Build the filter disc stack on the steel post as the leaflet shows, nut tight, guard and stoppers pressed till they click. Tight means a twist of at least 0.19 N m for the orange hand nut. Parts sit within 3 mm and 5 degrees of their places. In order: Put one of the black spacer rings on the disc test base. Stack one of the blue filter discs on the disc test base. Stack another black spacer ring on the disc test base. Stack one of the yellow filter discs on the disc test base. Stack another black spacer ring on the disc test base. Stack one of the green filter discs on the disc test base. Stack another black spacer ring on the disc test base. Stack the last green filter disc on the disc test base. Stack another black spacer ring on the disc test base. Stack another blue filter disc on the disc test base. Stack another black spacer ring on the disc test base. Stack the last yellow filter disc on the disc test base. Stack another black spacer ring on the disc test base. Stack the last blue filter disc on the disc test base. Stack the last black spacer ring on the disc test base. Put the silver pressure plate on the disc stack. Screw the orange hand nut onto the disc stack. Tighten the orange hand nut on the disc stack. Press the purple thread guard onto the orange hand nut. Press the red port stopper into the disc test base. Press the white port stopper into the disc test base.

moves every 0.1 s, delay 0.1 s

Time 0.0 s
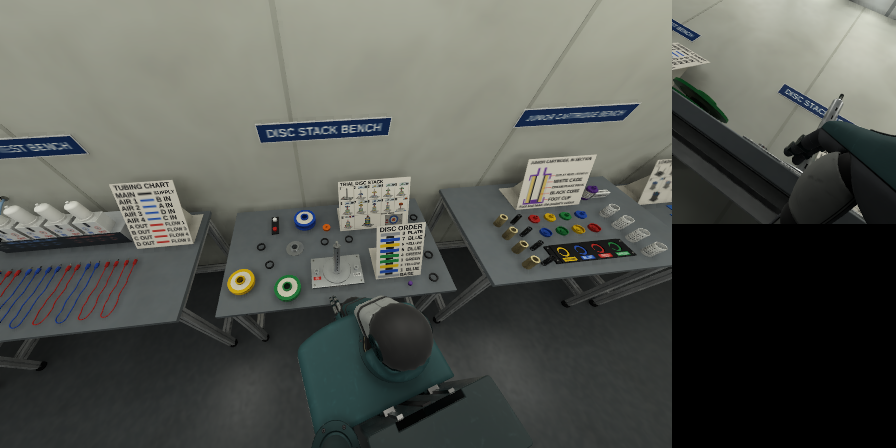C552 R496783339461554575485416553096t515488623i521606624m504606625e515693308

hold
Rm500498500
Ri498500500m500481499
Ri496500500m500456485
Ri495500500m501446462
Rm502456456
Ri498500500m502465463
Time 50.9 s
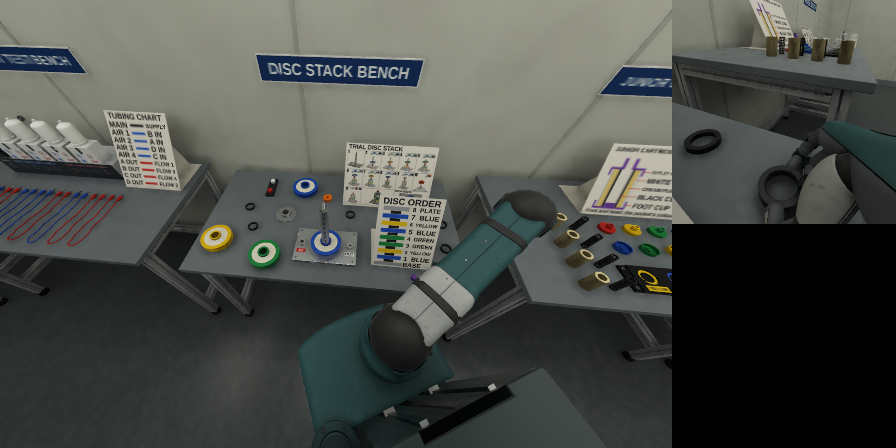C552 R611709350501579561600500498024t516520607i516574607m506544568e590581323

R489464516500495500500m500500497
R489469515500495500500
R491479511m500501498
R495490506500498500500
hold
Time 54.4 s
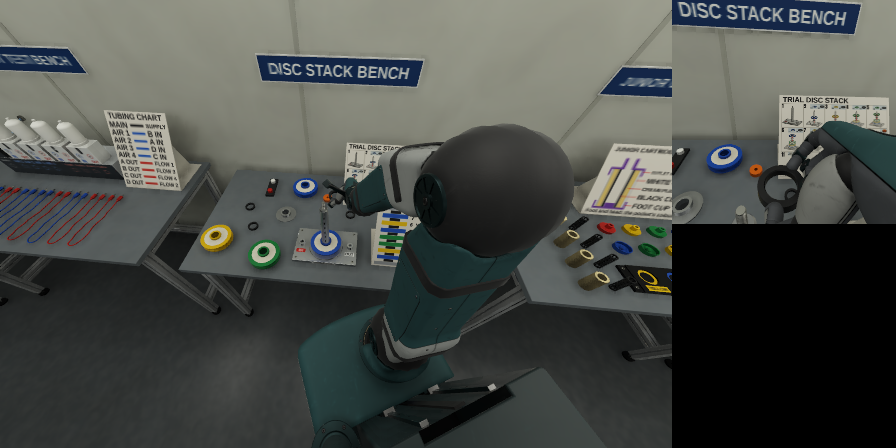C552 R493635384444579526542500591024t517519607i516574607m506545563e526532287

R485532500
R494530500
R497525500500499500500
R499522499
R500525500
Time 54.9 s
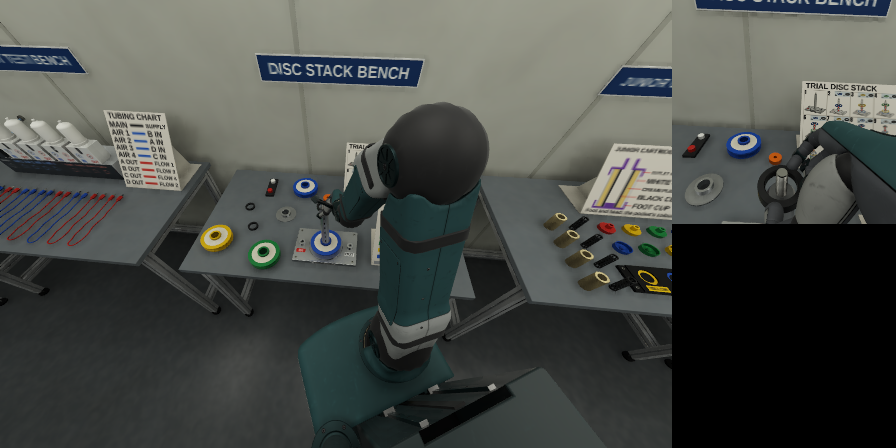C552 R487650384443579524538500592024t517519607i516574607m506545563e521535302

R500535500
R500545500
R500551500
R500555500
R501556500
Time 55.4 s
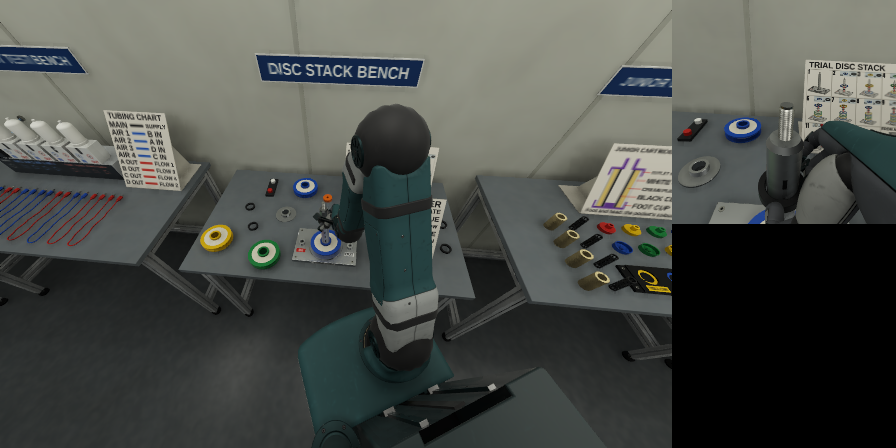C552 R487668384443579523538500593024t517520607i516574607m506545563e516545319

R501555500
R501551500
R501541500
R501530500
R501518500
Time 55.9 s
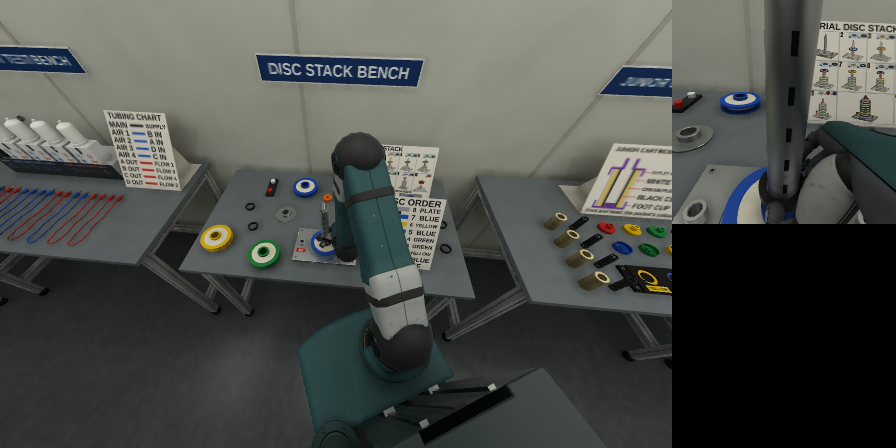C552 R487696384443579523538500593024t516520607i516574607m506545563e509570343

hold
hold
hold
R501499501t501503499i500496499
R501498501t499500500i500499500
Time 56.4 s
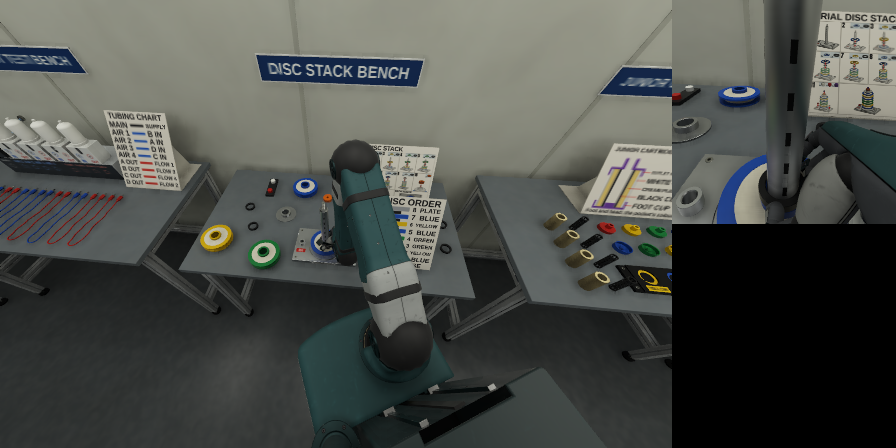C552 R487699384443579524538500592024t517520607i516574607m506545563e508572345

R500496500t498498501i500502500
R501493500t499496502i499504501
R508484497500502500500t498493506i499506506m500499503
R516473494500504500500t500494505i499506506m500499506
R519462492499504500500m500500506
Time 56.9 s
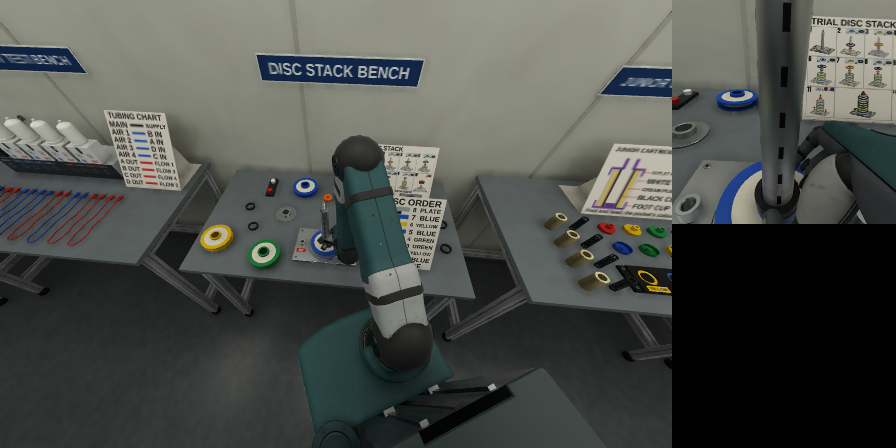C552 R490692383444579525540500591034t515513612i515582613m506544566e511565340

R517457493498503499500i500501501m500500506
R512451496497502498500m500500505
R507447499497500497500
R504444500496499497500m500500502
R502444500496499497500
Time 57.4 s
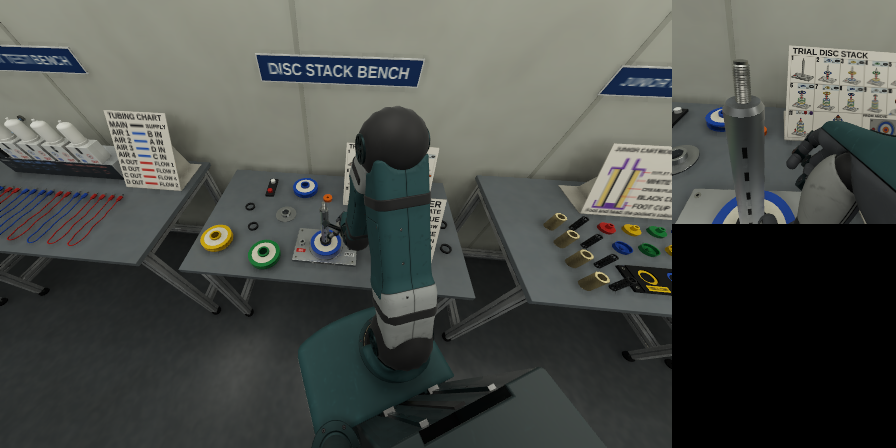C552 R496667381447582523543503590036t515512613i515583614m506544573e520541315

R498445502496498497500m500500501
R494445503496497498500t500500499i500499499
R487448504497496498500
R478454505498494499500
R465470507500493501500
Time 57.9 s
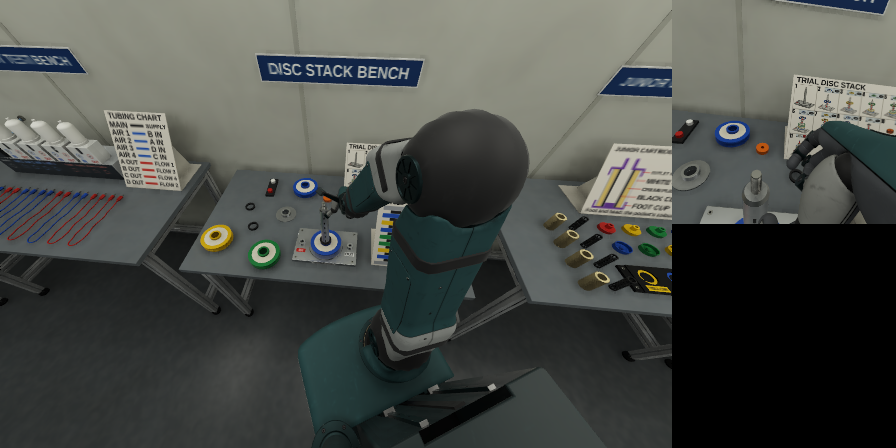C552 R491639383449585515538506592035t515512612i515582613m506544574e526532287

R454489509502492503500
R448507510504492504500
R447517509504492505500
R448522508504493505500
R448524508503493505500t500501500i500499500
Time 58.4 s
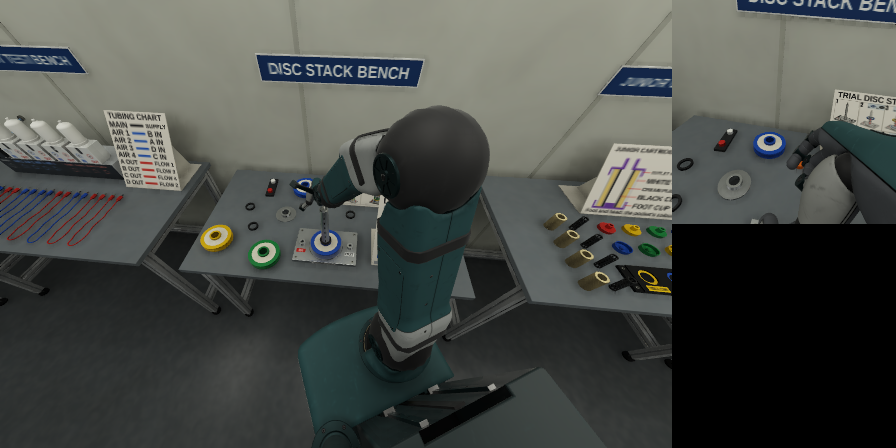C552 R467641387442581512524503597035t515512612i515582613m506544574e518535299

R449526508503494505500t500500499i500500499
R450527508502494505500
R452529507502495505500
R452530507502495504500
R452530507501495503500
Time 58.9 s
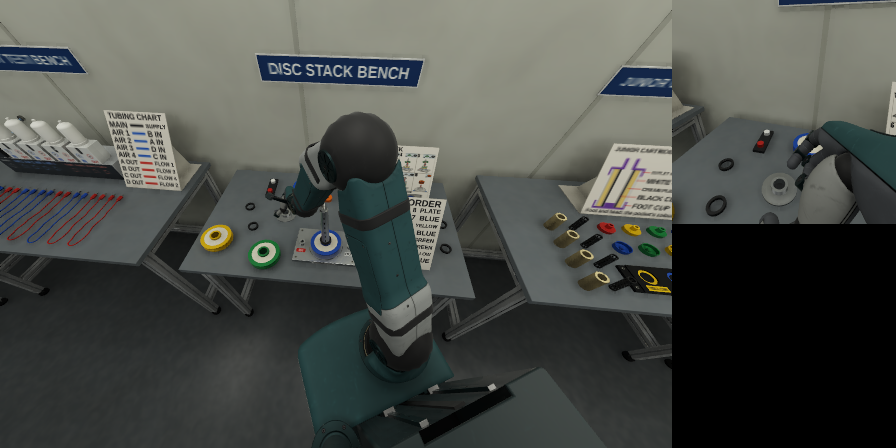C552 R441655391435576508513501599035t515512611i515582612m506544574e503546315

R453530507501495503500
R453530506501494502500
R453530505501494501500
R452529504500494500500
R452528503500494500500
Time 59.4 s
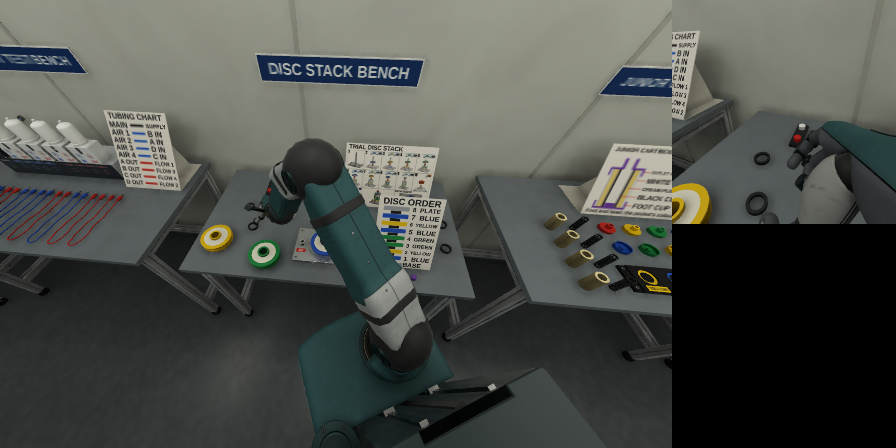C552 R416670394434575501502501600035t515512611i515582612m506544574e487562325

R452528503501493499500
R452528502501493499500
R452527502501493499500
R451527502501493499500
R451528502501494498500
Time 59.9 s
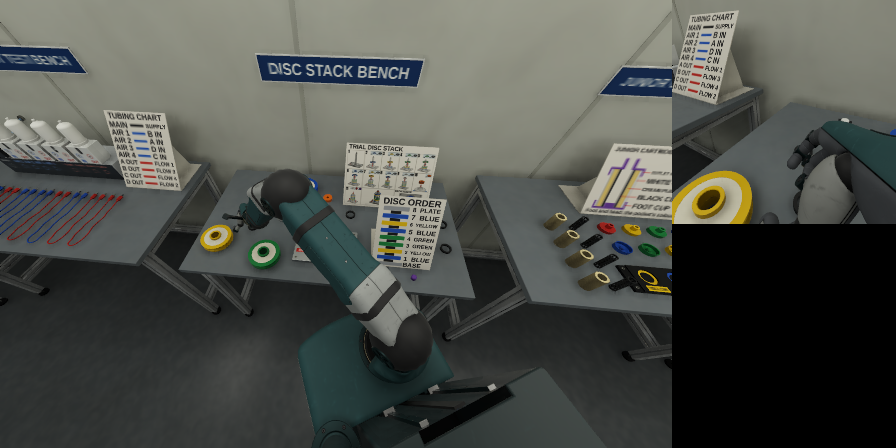C552 R390684395436577493490500599035t515512611i515582612m506544574e473581329

R453527502501494498500
R459523501501494498500
R468518500501496499500
R482511500
R495505501500499500500
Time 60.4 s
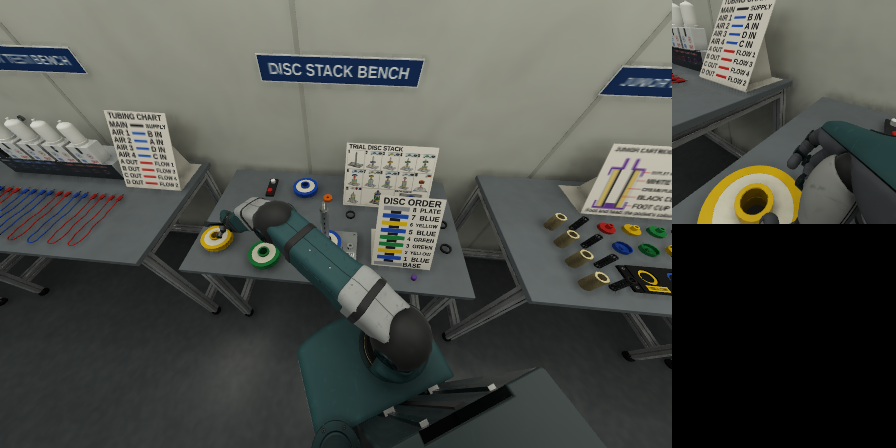C552 R372694395439579488481500598035t515512611i515582612m506544574e465600329

hold
hold
R491511499
R482522498500498500500
R481528497500498500500
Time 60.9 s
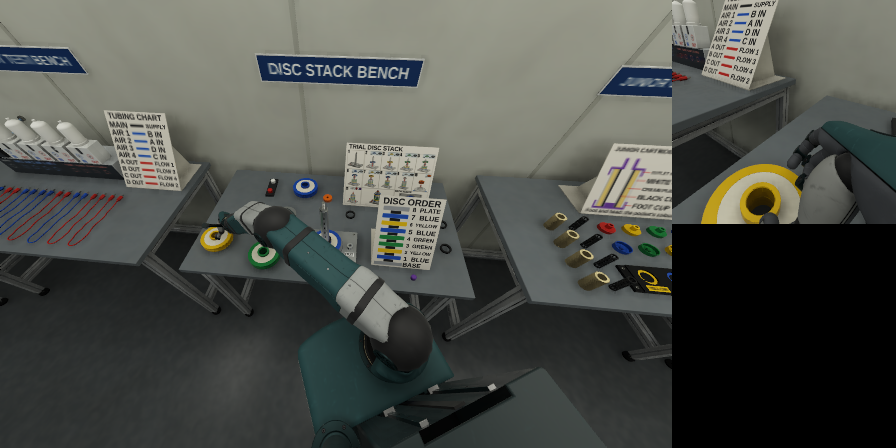C552 R368698395440579487480500598035t515512611i515582612m506544574e463607329

R487524498t500502499i500498499
R494515499t500503500i500496500m500500499
R498506500t501504496i501496496m499500500
R500503500501500500500t500505500i501495499m500500499
R500504500t500511498i501490497m500500497
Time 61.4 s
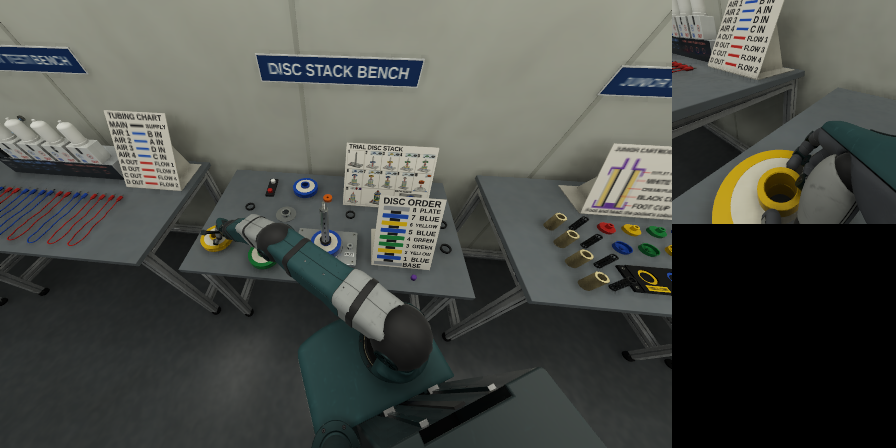C552 R364705394440579487478500598028t516516608i516577609m506544573e462617328

R500504500500500500500t501518495i502484493
Rt502518494i503485493m500500497
R501496499t501519492i503483492m500500497
R503485499t501519492m500500497
R512474499500501500500t501517493i503485493m500500497
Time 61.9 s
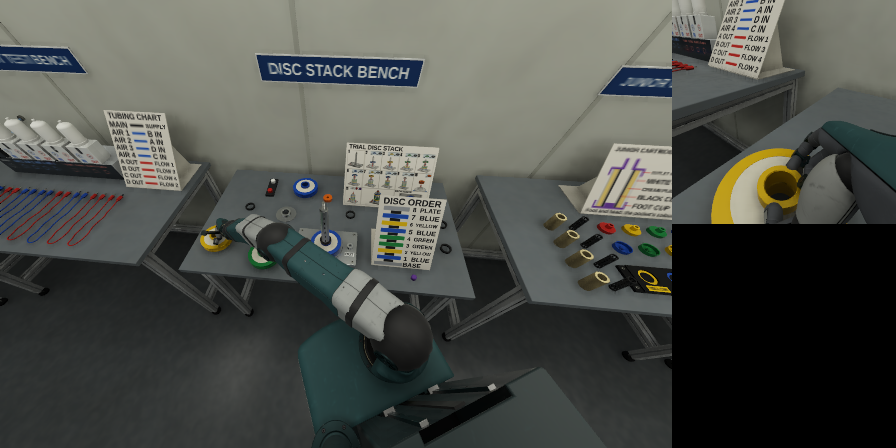C552 R365703394440579487478500598024t516519608i516573608m506544568e463614328

R527470498500502500500t501512495i502489495m500500497
R538469497500503500500t500509497i501492497m500500497
R543469496500504500500t500510497i501491497m500500497
R540472495t500512496i502489496
R533477496499503499500t500514496i502487495m500501498
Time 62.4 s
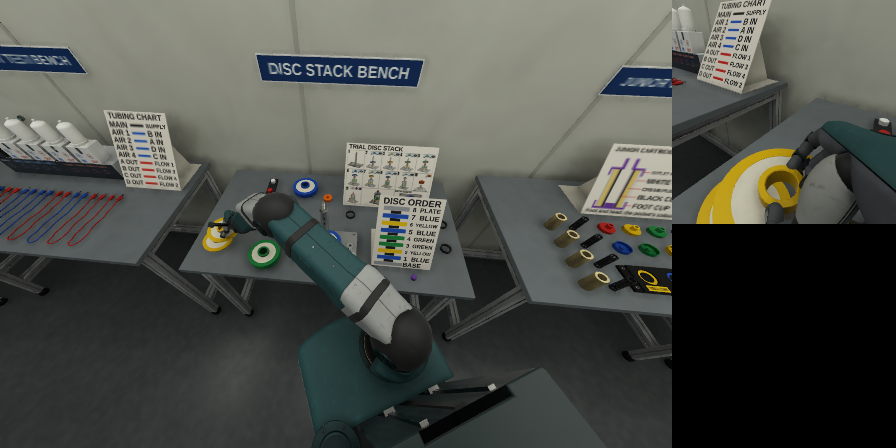C552 R383688393439579491484499599024t516520607i517574607m506544564e469587328

R522485498499502499500t501516495i502485494
R510493499t502518494i503483493
Rt502516495i503485494
R500500500t501512496i502489496
Rt500507498i500493498m500500499
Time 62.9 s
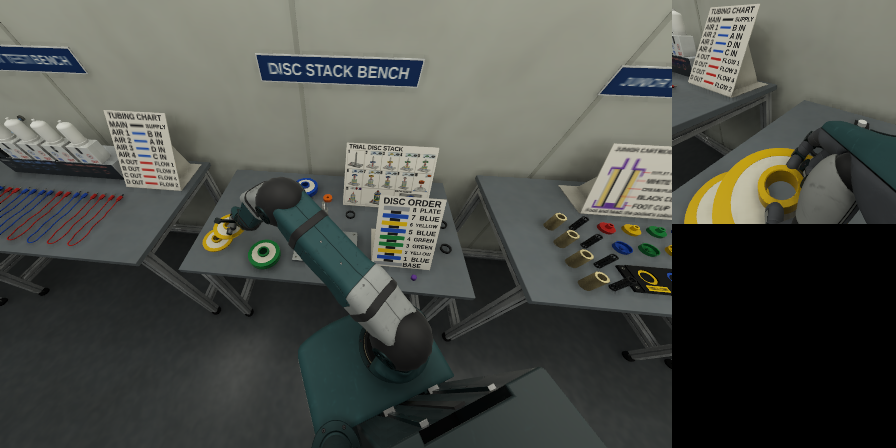C552 R388684392439579491486500599024t516520607i517574607m506545562e472581327

R509494499500501500500
R524485497500502500500i501493498m501500500
R537475495500504500500m500500501
R545471494500505500500t500509497i501492497
R548469495500505500500t501511497i502490497
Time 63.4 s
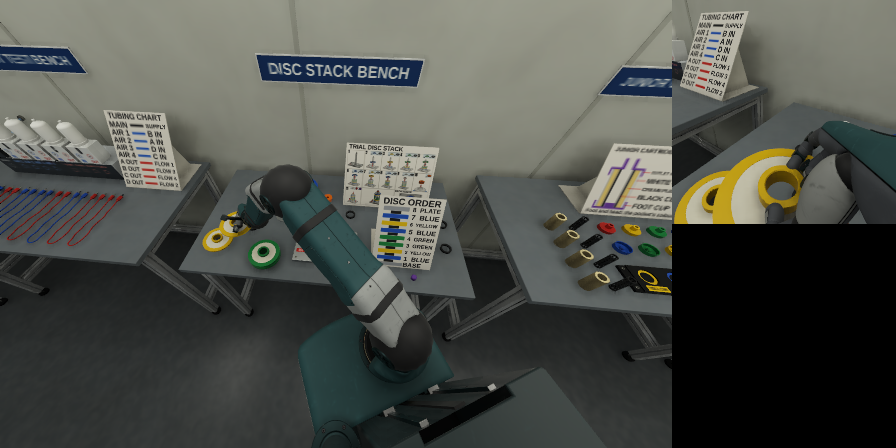C552 R402675391439579494490500600025t516519607i517574607m506545562e480569325

R549469495500505500500t501513497i502488496
R549468495500506500500t501515496i502486495
R548468495499506499500t501516495i502485494
R548468495499506499500t502518494i503483493
R548468496500507499500
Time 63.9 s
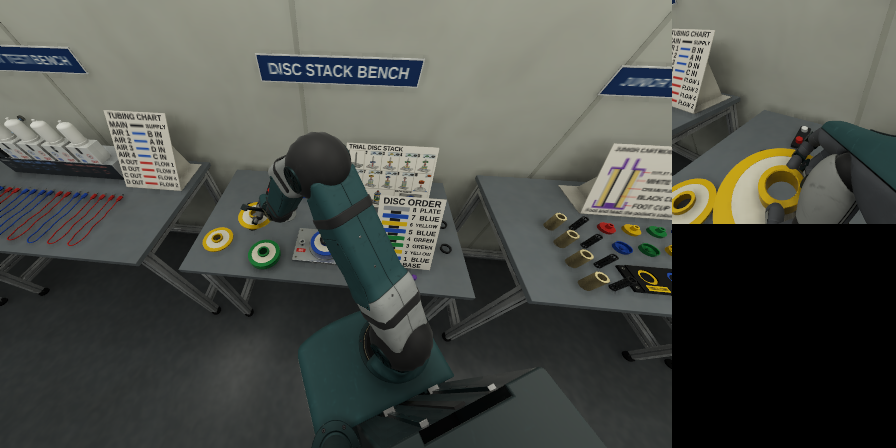C552 R427659388438579501501500600024t516520607i517574607m506545563e496550317

R549467497500507500500t502519494i503482493
R548466497500507500500
R548466497499508499500
R548466498499508499500
R549468498500509499500
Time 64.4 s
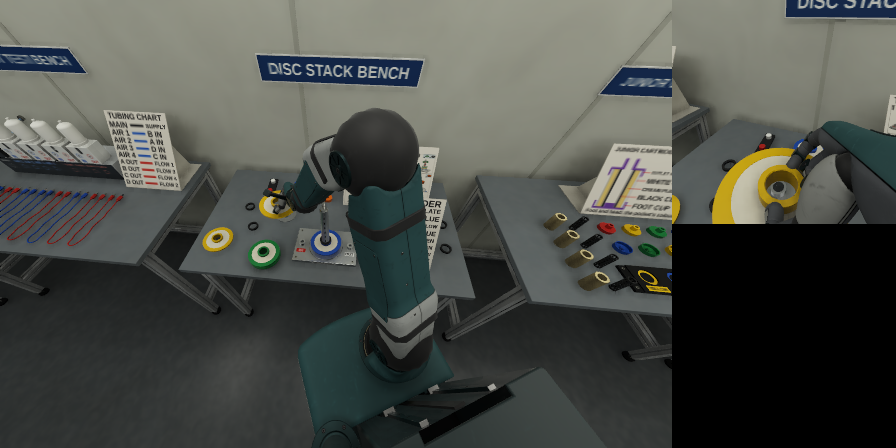C552 R449643387439579508513500599024t516520607i517574607m506545563e510539306

R551471498500509500500
R554479497500510500500
R557490495500511499500
R555502495500511499500
R547514496499510499500
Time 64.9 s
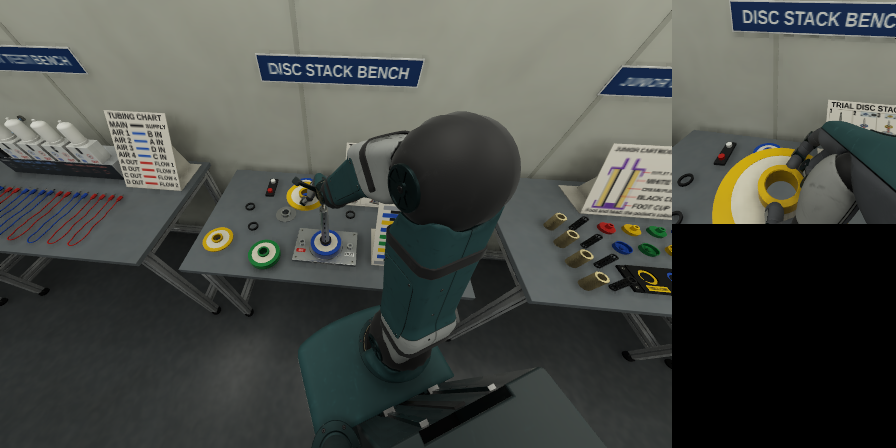C552 R479633385441579520532500595024t517520607i517574607m506545563e525532288

R533524498499507500500
R517531500500504500500
R507530501t501517495i502484494
R503525501t501515495i502486495
R501523500t500510497i501490497m500500499
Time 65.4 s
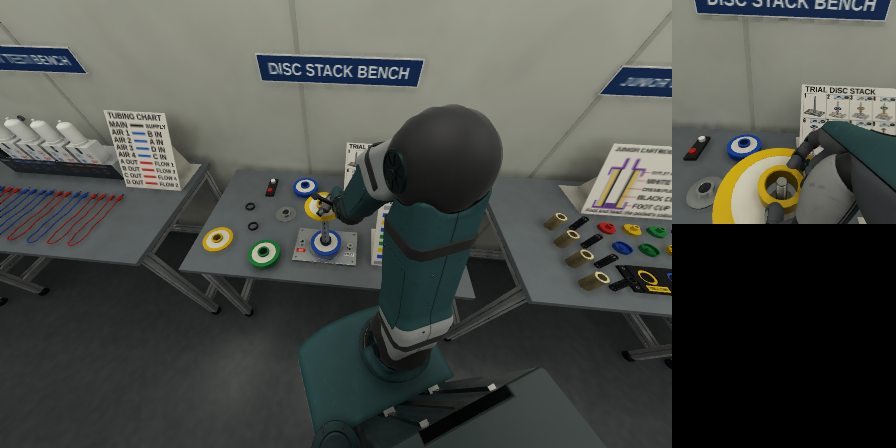C552 R487647384443579524539500592024t516520607i516574607m506545563e523534297

R501527500t500508498i501492498
R501537500t500509497i501491497
R501549500t501512496i502489496m500500501
R501556500t501514496i502487496
R501558500t501516495i503485494
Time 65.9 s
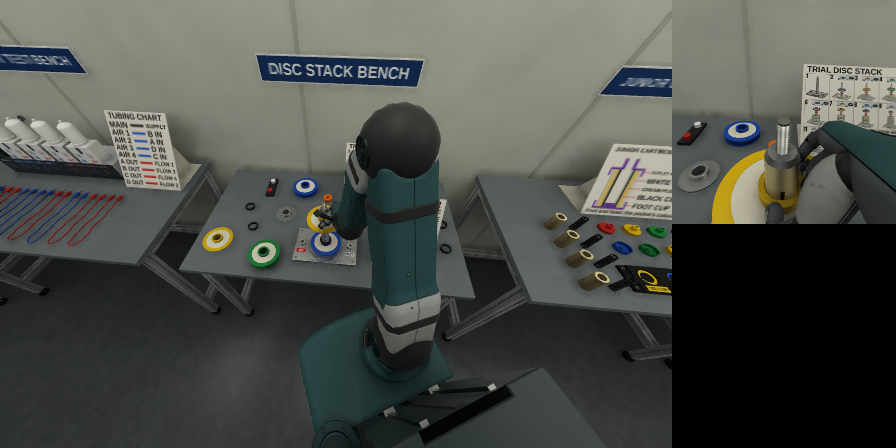C552 R487668384443579524539500592025t517520607i517574607m506545562e516544319

R500556500t501518494i503483493
R500553500t501519493i503482492
R501544500
R501532500i503482493
R501518500t501518494
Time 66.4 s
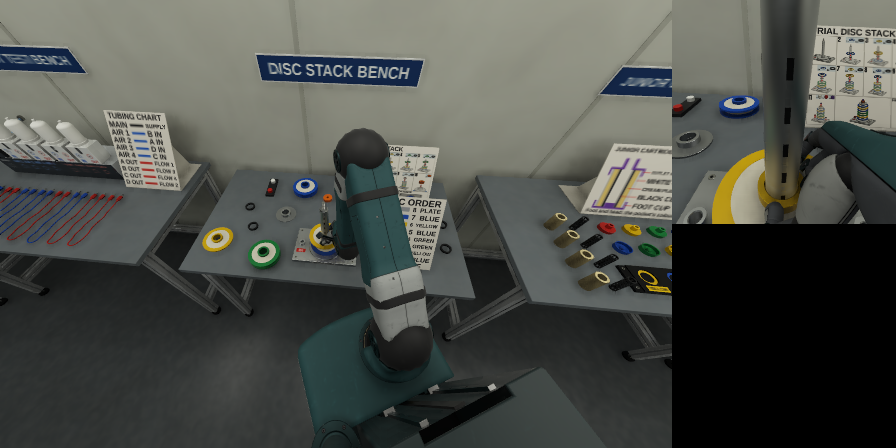C552 R487691384443579524539500592024t517520607i517574607m506545563e511562338

R501507500t501514495i502485495m500500499
Rt500510497i501490497
Rt500509497i501491497
hold
Rt500505499i500495499
R500499500t500501500i500500501
R500497500t500498500i500503500
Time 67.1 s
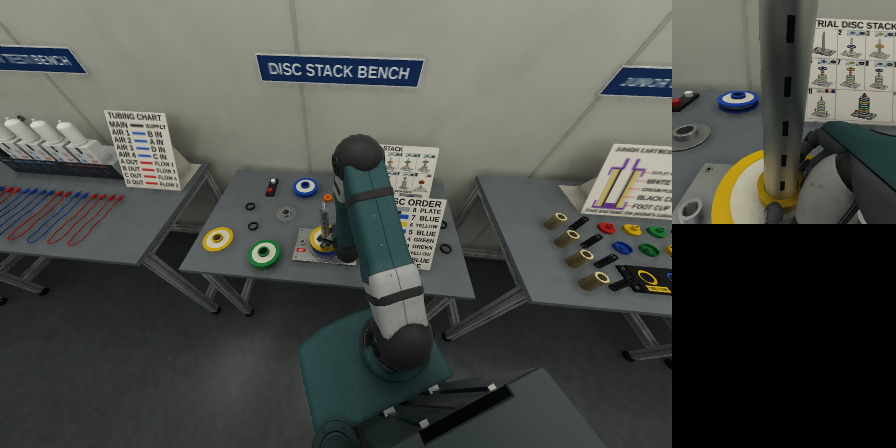C552 R488694385443579524539500592025t517519607i517574608m506545562e510567342

R500496500t498496500i500505500
R504489498500501500500t498492504i499508506m500499504
R511479494500502500500i498506506m500499506
R516472492500503500500t500497503m500500507
R517471492500504500500t500499502i499500500m500500506
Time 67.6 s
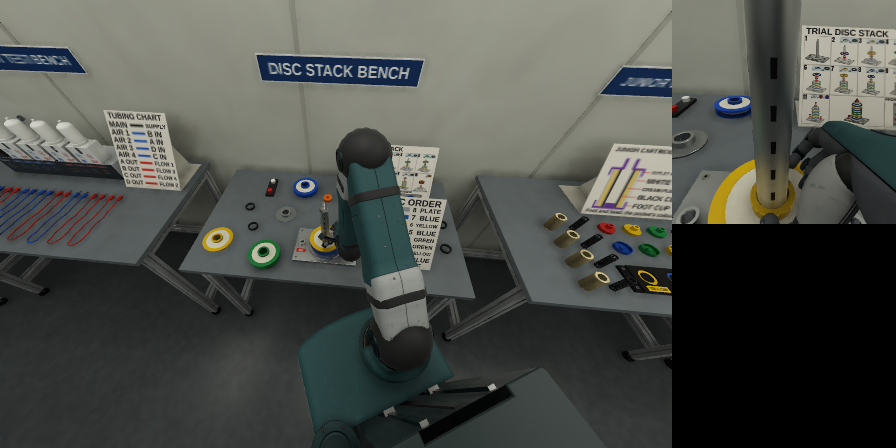C552 R492686383444579526541500591037t515511611i515583614m506544568e513559336

R513478495500503500500m500500505
R506490498t500500501m500499504
hold
Rm500500502
R500500500m500500501
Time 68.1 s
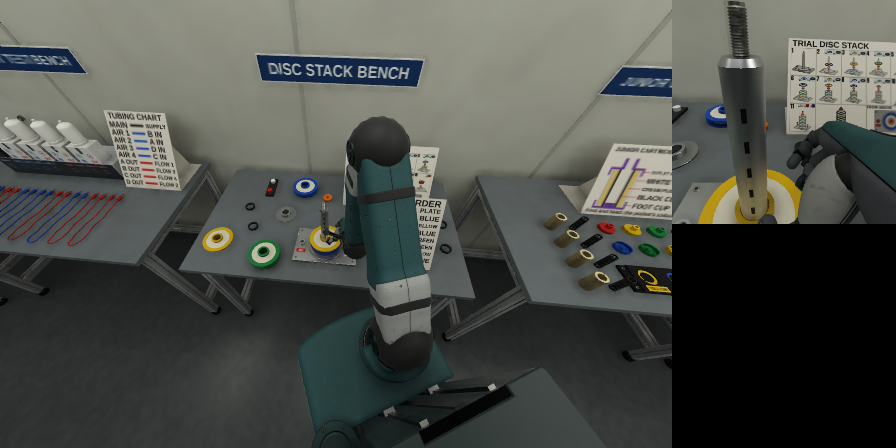C552 R495681381445579527544500590037t515511613i515583613m506543574e516554332

B496500500
B486500500
B471500500
B457500501
B447500501
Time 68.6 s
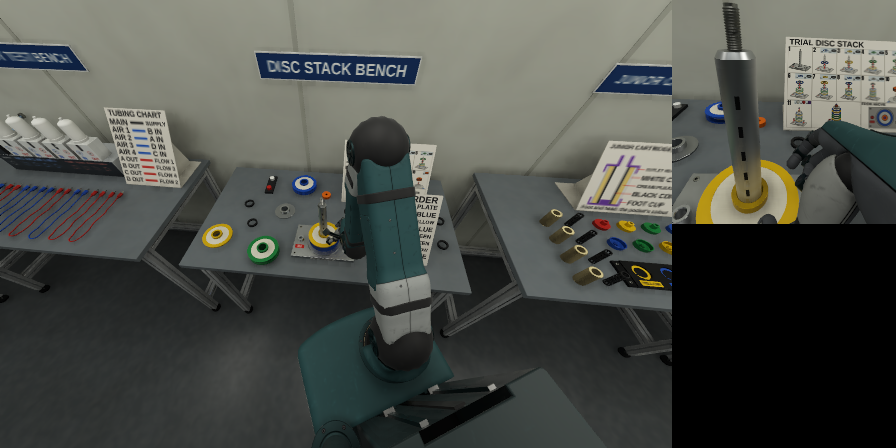C552 R495681381445579527544500590037t515511613i515583613m506544574e516554331

B441500500
B440500500
B444500500
B452500500
B465500500
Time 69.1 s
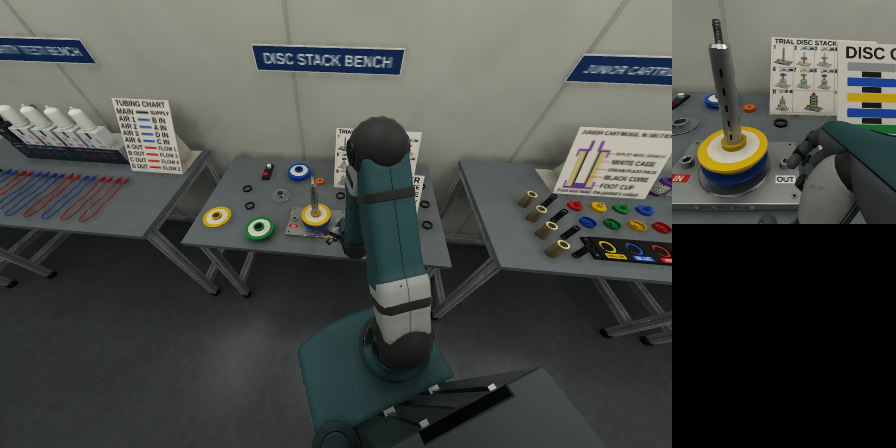C552 R495681382445579527544500590037t515511613i515583613m506544574e515554335

B479500500
hold
hold
hold
hold
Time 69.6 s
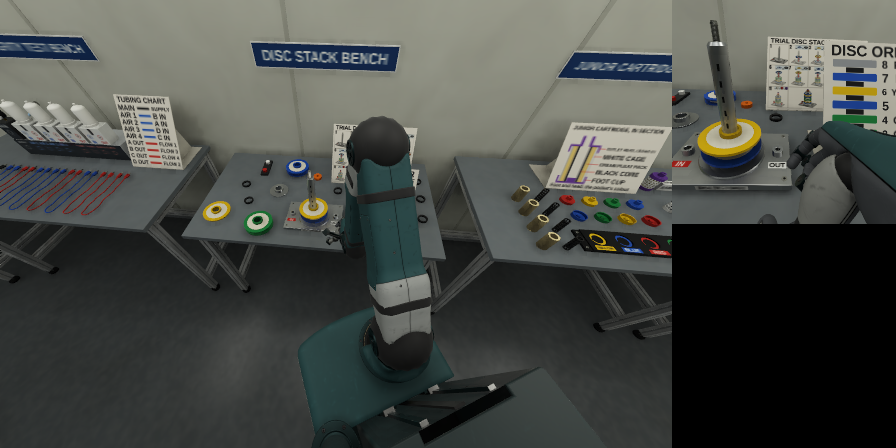C552 R495681381445579527544500590037t515511613i515583613m506544574e516554331

hold
R517502503500505500500
R535504508500510500500
R547505510500513500500
R552506511500514500500i500499500
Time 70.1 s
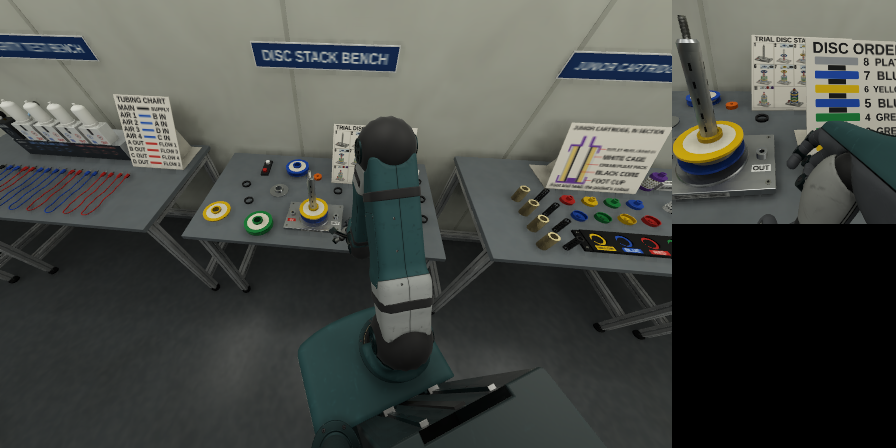C552 R506682384447578533553500585037t515511613i515583613m506544574e522555334

R555506511500515500500
R556507511500515500500
R557507511500514500500
R557507511501514499500t500501499
R557508510500513499500
